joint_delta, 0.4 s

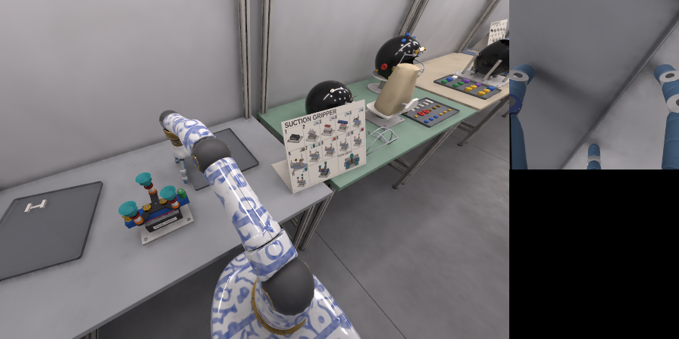R joints -4 60 6 46 -7 74 -81, 686 66 23, 0 -4 -100, 0 100 -4, 142, tips 0 -82 147, 71 41 147, -71 41 147. Torso joints 513. Base. Head -30 47. Camera 9 111 657, 59 -34 -73, -50 -87 0

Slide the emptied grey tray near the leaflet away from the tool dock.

R524492500518500489478500t500500500i500500500m501500500
